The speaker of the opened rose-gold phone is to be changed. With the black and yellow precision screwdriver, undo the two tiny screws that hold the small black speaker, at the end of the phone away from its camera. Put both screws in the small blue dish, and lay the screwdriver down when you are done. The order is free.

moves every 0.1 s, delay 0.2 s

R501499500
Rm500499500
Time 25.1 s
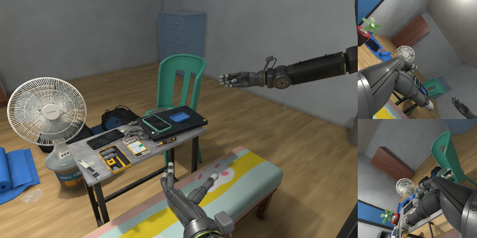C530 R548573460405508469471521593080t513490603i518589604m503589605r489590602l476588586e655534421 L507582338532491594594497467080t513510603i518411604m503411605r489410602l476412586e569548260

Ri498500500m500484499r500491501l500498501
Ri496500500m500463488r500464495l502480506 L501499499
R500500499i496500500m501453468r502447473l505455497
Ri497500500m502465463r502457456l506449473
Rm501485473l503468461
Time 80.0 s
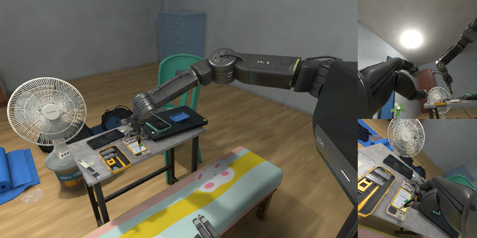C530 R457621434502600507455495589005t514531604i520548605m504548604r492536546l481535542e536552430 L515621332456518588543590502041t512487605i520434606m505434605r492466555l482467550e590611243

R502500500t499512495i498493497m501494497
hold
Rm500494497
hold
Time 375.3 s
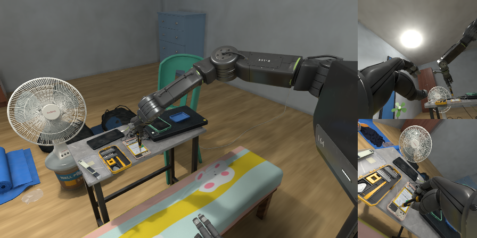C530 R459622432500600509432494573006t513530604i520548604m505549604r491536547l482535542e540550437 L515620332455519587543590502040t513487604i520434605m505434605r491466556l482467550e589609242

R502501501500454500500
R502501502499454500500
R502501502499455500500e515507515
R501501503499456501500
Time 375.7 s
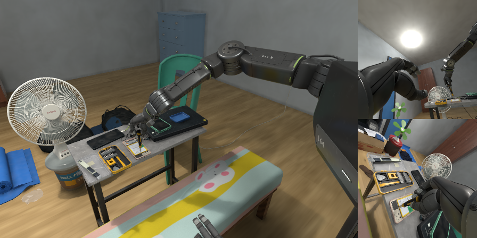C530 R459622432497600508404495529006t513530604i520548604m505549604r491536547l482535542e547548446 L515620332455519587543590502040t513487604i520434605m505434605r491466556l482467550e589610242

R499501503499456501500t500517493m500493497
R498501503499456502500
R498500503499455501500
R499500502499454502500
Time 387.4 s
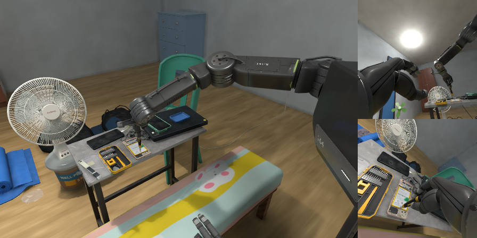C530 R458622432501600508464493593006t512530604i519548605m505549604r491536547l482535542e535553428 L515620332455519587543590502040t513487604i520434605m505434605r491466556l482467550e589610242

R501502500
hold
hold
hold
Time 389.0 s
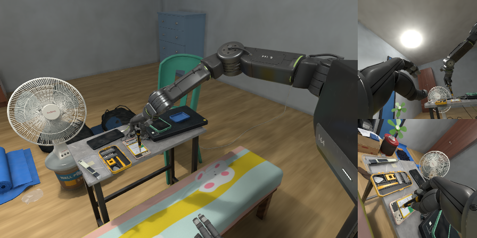C530 R459622432495600505407494535006t512530604i519548605m505549604r491536547l482535542e546549445 L515620332455519587543590502040t513487604i520434605m505434605r491466556l482467550e588609242

R501501502499456501500
R500501503499456501500
R499501503500456501500
R500501503499455501500
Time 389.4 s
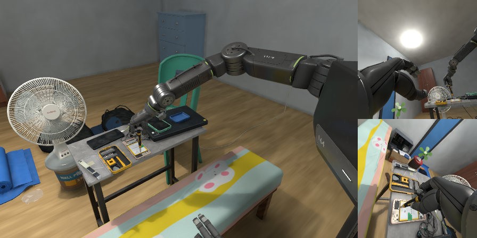C530 R459623432495600503401495484006t512530604i519548605m505549604r491536547l482535542e551550450 L515620332455519587543590502040t513487604i520434605m505434605r491466556l482467550e588610242

R500501501498454501500
R501501500498455501500
R502501499498467501500
R502501498498481501500
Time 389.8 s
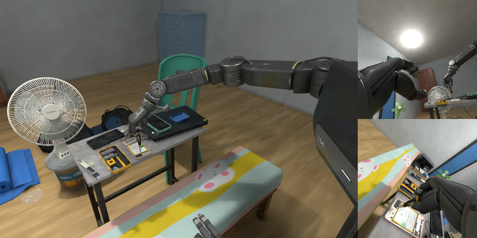C530 R458622433494600500421495438006t512530604i519548605m505549604r491536547l482535542e550561448 L515620332455519587543590502040t513487604i520434605m505434605r491466556l482467550e588610242

hold
hold
hold
hold
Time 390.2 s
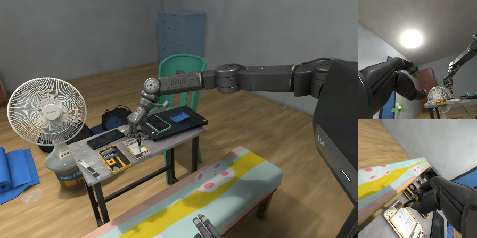C530 R458622433493600497437493422006t512530604i519548605m505549604r491536547l482535542e545565441 L515620332455519587543590502040t513487604i520434605m505434605r491466556l482467550e589610242

R502497500
R502494500500503500500
R501494500501520500500
R502495499501537500500e524478533
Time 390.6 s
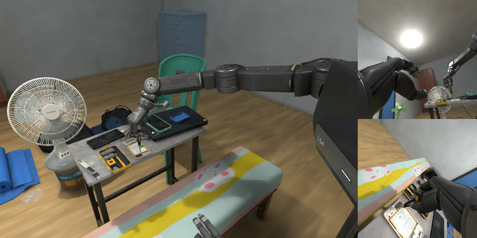C530 R458622433494600497438493422006t512530604i519548605m505549604r491536547l482535542e544565441 L515620332455519587543590502040t513487604i520434605m505434605r491466556l482467550e589610242

R503497498500547500500e523470530
R504499497499548501500
R503500497498546501500
R502499497498544501500
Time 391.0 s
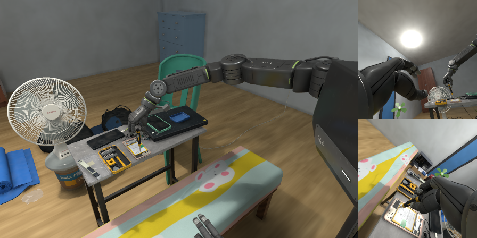C530 R458621433494600501412496453006t512530604i519548605m505549604r491536547l482535542e551559449 L515620332455519587543590502040t513487604i520434605m505434605r491466556l482467550e589609242

R502498497498544501500
R501498498499547501500
R499497499500553501500
R498497499501558501500
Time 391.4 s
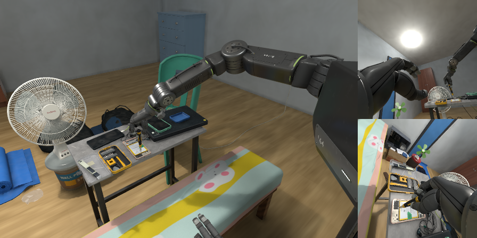C530 R459622432496600502400496502006t512530604i519548605m505549604r491536547l482535542e551548450 L515620332455519587543590502040t513487604i520434605m505434605r491466556l482467550e588610242

R498497499501561501500
R499498499501561501500e468510459
R500500499501561500500
R501500498501549500500
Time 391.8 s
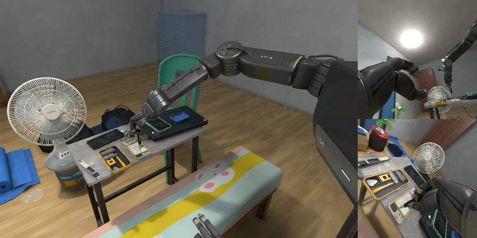C530 R459621433497600504422495562006t512530604i519548605m505549604r491536547l482535542e545548443 L515620332455519587543590502040t513487604i520434605m505434605r491466556l482467550e588610242

R502501498501530499500
R502500498500514499500i499490496m499493497
hold
R502499500
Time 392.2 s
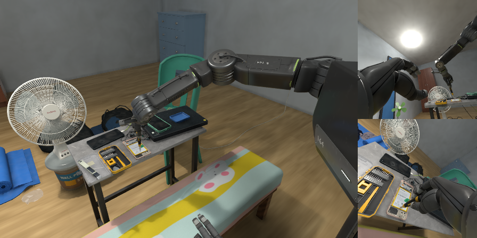C530 R458621432500600506461494592006t512530604i519548605m505549604r491536547l482535542e536552431 L515620332455519587543590502040t513487604i520434605m505434605r491466556l482467550e589610242

hold
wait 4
R501500499
R501501499
R501502499
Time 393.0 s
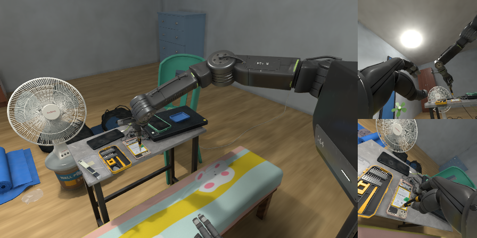C530 R459621432500600506464495593005t512531604i521548605m504549604r491536547l482535542e536553429 L515620332455519587543590502040t513487604i520434605m505434605r491466556l482467550e589610242

R501503499
hold
R501502500
R501502500
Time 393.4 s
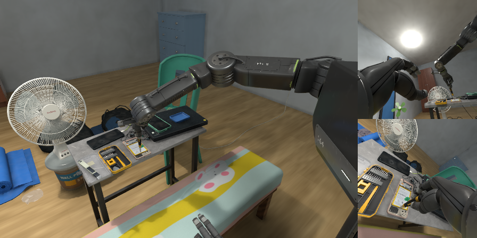C530 R458622432500600506464495593005t512531604i521548605m504549604r491536547l482535542e536553429 L515620332455519587543590502040t513487604i520434605m505434605r491466556l482467550e589610242

hold
hold
hold
hold
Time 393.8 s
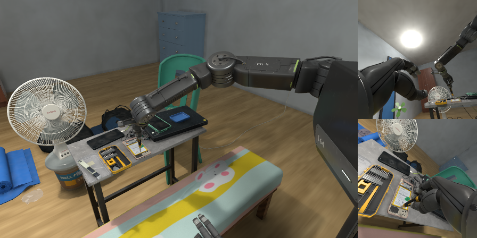C530 R458622432500600506464495593005t512531604i521548605m504549604r491536547l482535542e536553429 L515620332455519587543590502040t513487604i520434605m505434605r491466556l482467550e588610242

hold
R501498500
R501496500
R502496500
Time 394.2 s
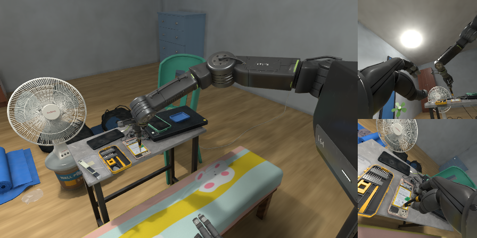C530 R458622432500600506464495593005t512531604i521548605m504549604r491536547l482535542e536553429 L515620332455519587543590502040t513487604i520434605m505434605r491466556l482467550e588610242

R502496499
hold
hold
hold
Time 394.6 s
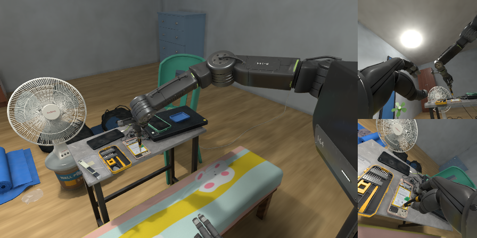C530 R459622432501600506464495593005t512530604i521548605m504549604r491536547l482535542e536553429 L515620332455519587543590502040t513487604i520434605m505434605r491466556l482467550e589610242

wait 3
R501500501
R501501501
R501502501
R501502501
R501502500i497490495
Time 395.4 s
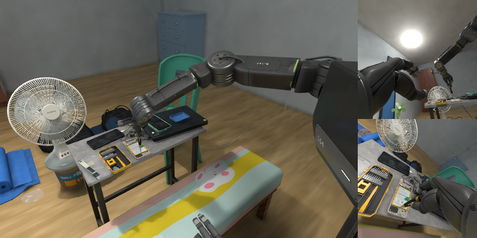C530 R459622432501600506464495593005t512530604i521548605m504549604r491536547l482535542e536553429 L515620332455519587543590502040t513487604i520434605m505434605r491466556l482467550e589610242

R501502500
R501502500
hold
hold
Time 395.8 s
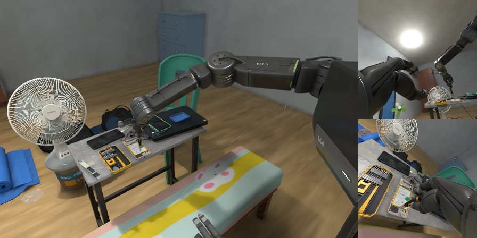C530 R459622432500600506464495593005t512530604i520548604m504549604r491536547l482535542e536553429 L515620332455519587543590502040t513487604i520434605m505434605r491466556l482467550e589610242

hold
hold
hold
R501495500e499494498
R501492500e499494499
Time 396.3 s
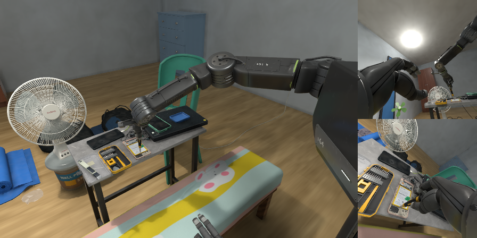C530 R459623432501600506464495593005t512530604i520548604m504549604r491536547l482535542e536554429 L515620332455519587543590502040t513487604i520434605m505434605r491466556l482467550e589610242

R501493499e500494499
R502495498
hold
hold
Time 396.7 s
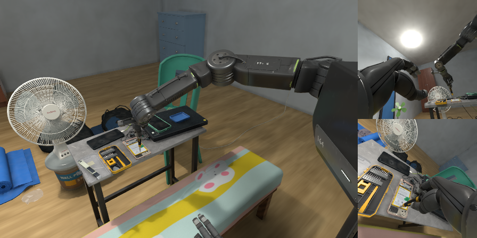C530 R459621432500600505464495593005t512530604i520548604m504549604r491536547l482535542e536552429 L515620332455519587543590502040t513487604i520434605m505434605r491466556l482467550e589610242

hold
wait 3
R501501500
R502503501
R502504501
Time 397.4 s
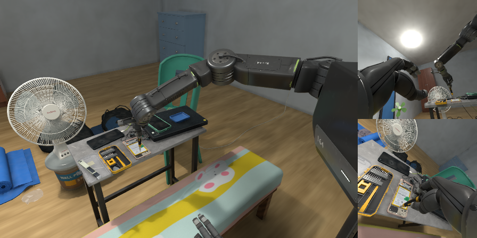C530 R459621431501600506464495593005t512530604i520548604m504549604r491536547l482535542e536551429 L515620332455519587543590502040t513487604i520434605m505434605r491466556l482467550e589610242

R502503501
R501502500
R501502500
hold
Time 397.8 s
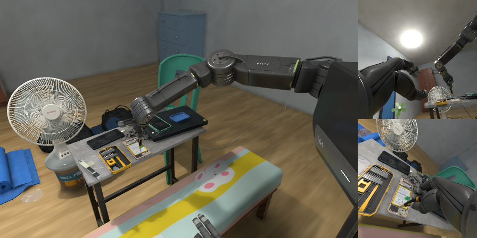C530 R459622432501600506464495593005t512530604i520548604m504549604r491536547l482535542e536552429 L515620332455519587543590502040t513487604i520434605m505434605r491466556l482467550e589610242

hold
hold
hold
hold
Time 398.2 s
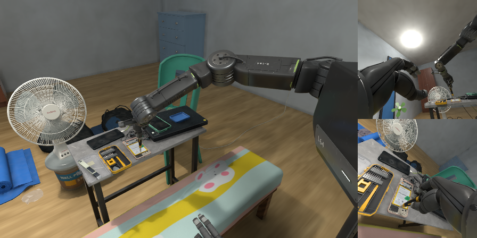C530 R459623431500600506464495593005t512530604i520548604m504549604r491536547l482535542e536552429 L515620332455519587543590502040t513487604i520434605m505434605r491466556l482467550e589610242

hold
R502501501500489500500
R502501501500478500500
R503501501500470500500
R503501501500467500500
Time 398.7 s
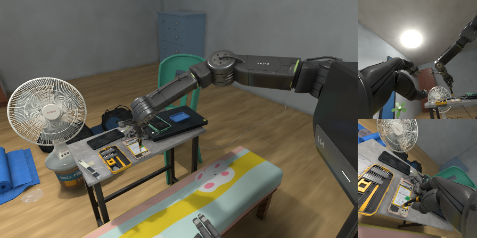C530 R459623432500600506461495592005t512530604i520548604m504549604r491536547l482535542e536552430 L515620332455519587543590502040t513487604i520434605m505434605r491466556l482467550e589610242

R503501501500467500500e518493526
R502501501500466500500
R502501502499466500500
R502501502499466500500
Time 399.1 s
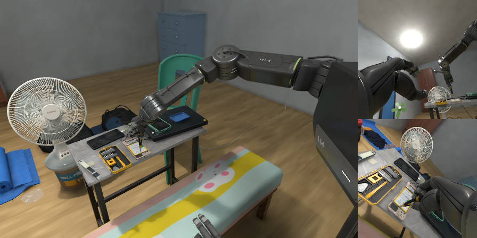C530 R460623432498600506432494573005t512530604i520548604m504549604r491536547l482535542e541550439 L515620332455519587543590502040t513487604i520434605m505434605r491466556l482467550e589610242

R502501502499466500500e516498518
R502501502500466500500
R501501502500465500500
R501501502499466500500
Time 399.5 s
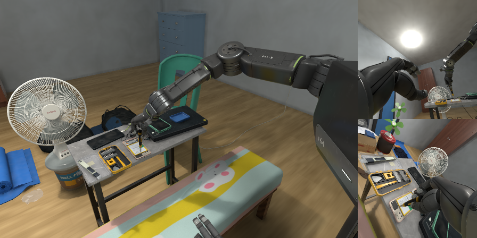C530 R460623433497600505409495542005t512530604i520547604m504549604r491536547l482535542e547549446 L515620332455519587543590502040t513487604i520434605m505434605r491466556l482467550e588609242

R501501502499466500500e510509510
R501501502499466501500t502517493m501494498
R500501502500466501500
R499500503500466501500
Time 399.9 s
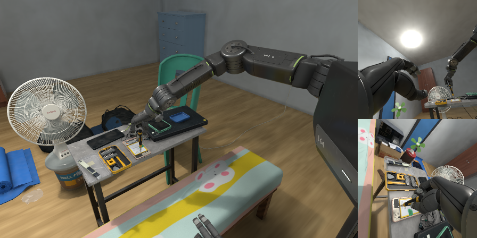C530 R460623433496600503400496504005t512530604i520547604m504549604r491536547l482535542e551549450 L515620332455519587543590502040t513487604i520434605m505434605r491466556l482467550e588610242

R499500502499466501500
R499501502499466501500
R499499501499466501500
R500499500499468501500m500492496
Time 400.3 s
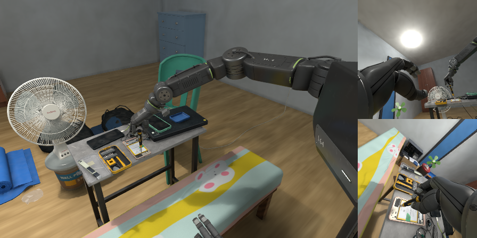C530 R460623434495600502406496466005t512531604i520548604m505549605r491536547l482535542e552556451 L515620332455519587543590502040t513487604i520434605m505434605r491466556l482467550e589610242

R500499499499476501500
R501499499
hold
hold
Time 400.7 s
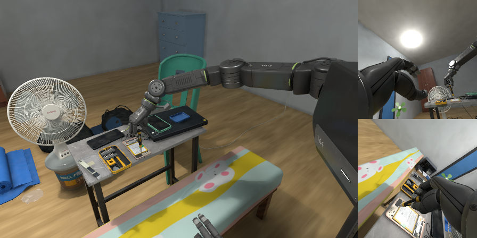C530 R459623434495600499424495435005t512531604i520548604m505549605r491536547l482535542e549563447 L515620332455519587543590502040t513487604i520434605m505434605r491466556l482467550e589610242

R501499500
hold
R501497500
R501494500
R501493500500510499500
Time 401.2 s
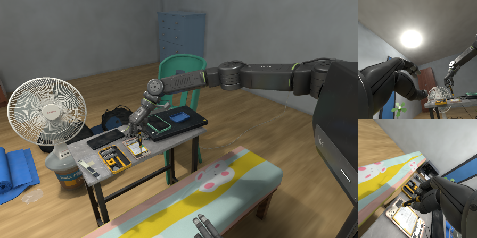C530 R459623434494600498427495431005t512531604i520548604m505549605r491536547l482535542e548564446 L515620332455519587543590502040t513487604i520434605m505434605r491466556l482467550e589610242

R501494499501527499500e512480516
R501496498501543498500e513469517
R502498497500549499500e505460510
R502499496499549500500t504517493e498465501
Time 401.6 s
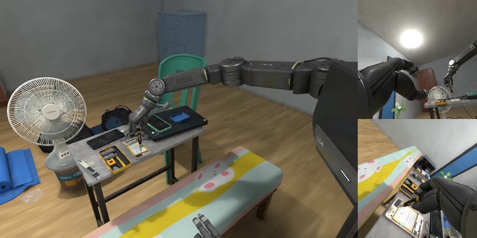C530 R459621434496600501416497445005t512531604i520548604m505549605r491536547l482535542e550561448 L515620332455519587543590502040t513487604i520434605m505434605r491466556l482467550e589610242

R502499496499550500500e491469492
R500498496499555499500
R499497498500560500500
R497497498501565500500
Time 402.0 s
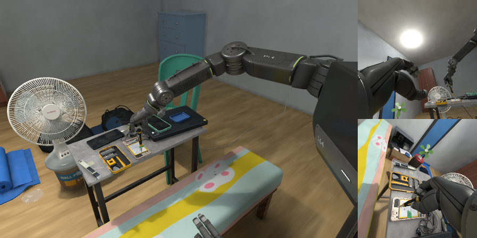C530 R460622433499600502400499499005t512531604i520548604m505549605r491536547l482535542e551550450 L515620332455519587543590502040t513487604i520434605m505434605r491466556l482467550e589610242

R497497499502567499500e467504459
R497499498502568499500
R499500498501562498500
R501500497501543498500
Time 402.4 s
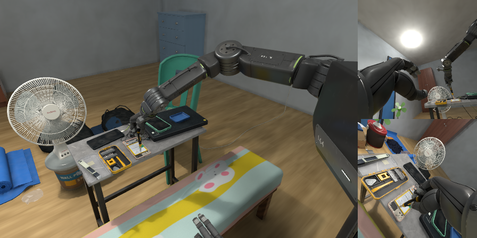C530 R459621433502600501425500566005t512531604i520548604m505549605r491536547l482535542e544547442 L515620332455519587543590502040t513487604i520434605m505434605r491466556l482467550e588610242

hold
hold
hold
hold
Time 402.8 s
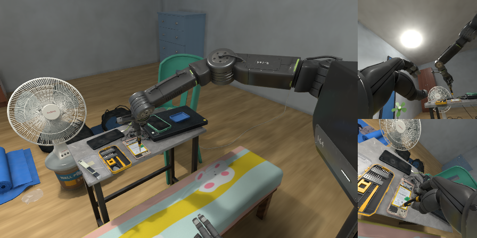C530 R458621433504600501463500593005t512531604i520548604m505549605r491536547l482535542e536551429 L515620332455519587543590502040t513487604i520434605m505434605r491466556l482467550e589610242

Ri497490496m500491495
hold
hold
R501501500
R501502500
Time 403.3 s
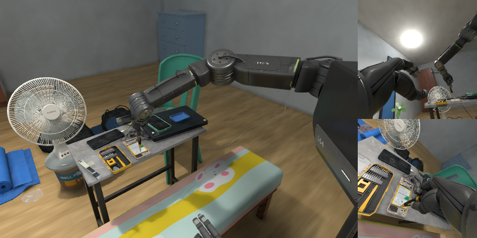C530 R458621433504600501464500593005t513531604i519548604m505549605r491536547l482535542e535551428 L515620332455519587543590502040t513487604i520434605m505434605r491466556l482467550e589610242

R501502500
R501502500
R501502500
R501502500
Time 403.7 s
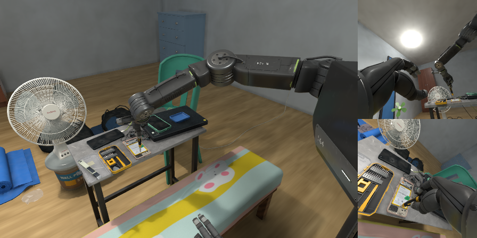C530 R458622433504600501464500593005t513530604i519548604m505549605r491536547l482535542e535552428 L515620332455519587543590502040t513487604i520434605m505434605r491466556l482467550e589610242

hold
hold
hold
hold
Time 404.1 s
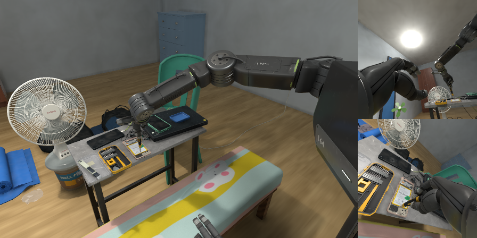C530 R458622433504600501464500593005t513530604i519548604m504549604r491536547l482535542e535552428 L515620332455519587543590502040t513487604i520434605m505434605r491466556l482467550e588610242

Rt502517493i499490496
hold
hold
R501501500500489500500e504494508
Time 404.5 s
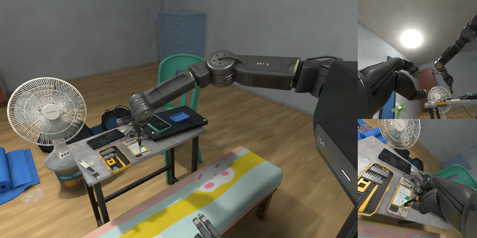C530 R458623433504600501464500593005t513530604i519548604m504549604r491536547l482535542e535552428 L515620332455519587543590502040t513487604i520434605m505434605r491466556l482467550e588610242

R501501500500478500500
R501501500500470500500
R501501501500468500500
R501501501499467500500
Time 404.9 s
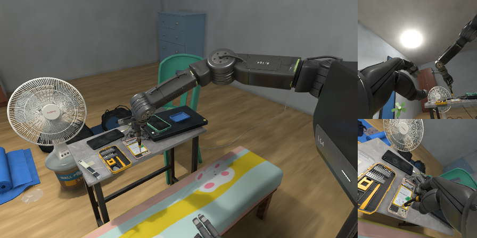C530 R458623432504600502454500589005t513531604i520548604m505549604r491536547l482535542e536551430 L515620332455519587543590502040t513487604i520434605m505434605r491466556l482467550e588610242

R501501501499466500500e515496523
R501501500499466500500
R501501500500466500500
R501501500500466500500
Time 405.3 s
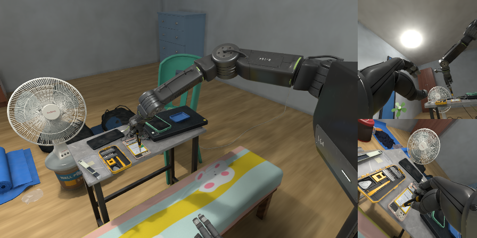C530 R458623433503600503425500566005t513531604i520548604m505549604r491536547l482535542e541549438 L515620332455519587543590502040t513487604i520434605m505434605r491466556l482467550e588610242

R501501500500466501500e512501515
R501501500499466501500
R501501500499466500500
R501501501499466500500
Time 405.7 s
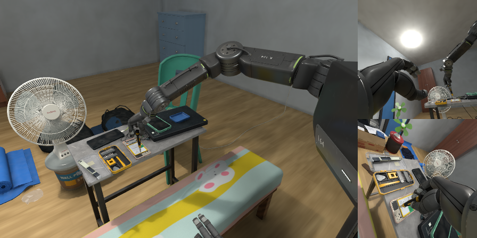C530 R458623432502600504405501533005t513531604i520548604m505549604r491536547l482535542e545548444 L515620332455519587543590502040t513487604i520434605m505434605r491466556l482467550e588610242

R501501500500466500500t500517493i497490496
R500501501500466501500
R500501501500466501500
R501501500499466501500
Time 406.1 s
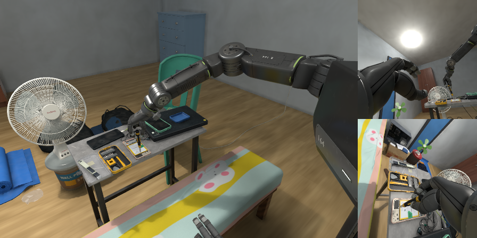C530 R458623432501600504400501494005t513531604i520548604m505549604r491536547l482535542e548550448 L515620332455519587543590502040t513487604i520434605m505434605r491466556l482467550e588609242

R501499500499466501500
R501499500499466501500
R501499499500468501500
R501500499500477501500
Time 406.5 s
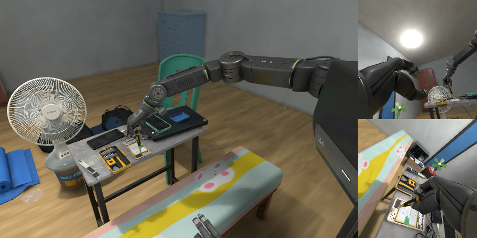C530 R458623432499600504410501456005t512531604i519548604m505549604r491536547l482535542e549558448 L515620332455519587543590502040t513487604i520434605m505434605r491466556l482467550e588609242

R501499499500487500500
R502499499500495500500
hold
hold
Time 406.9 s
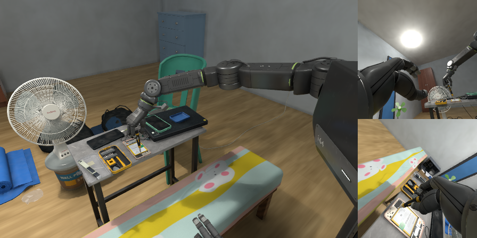C530 R458623432497600503426500432005t511531604i519548604m505549604r491536547l482535542e546563444 L515620332455519587543590502040t513487604i520434605m505434605r491466556l482467550e588609242

R501499500
R501497500
R501494500
R501493500501510500500e505489508
